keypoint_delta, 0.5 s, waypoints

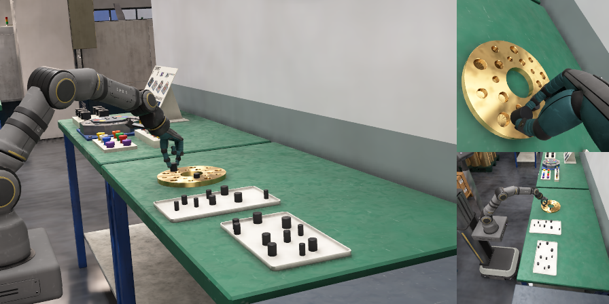R -180 372 1700, 0 100 0, 70 0 72, 9, tips 13 23 104, 13 52 105, 6 37 54. Base. Camera 441, -1 20 98, 100 5 0

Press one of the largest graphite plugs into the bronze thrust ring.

R499513503505499507493499495t501508498i501492498m500500500 B500500500
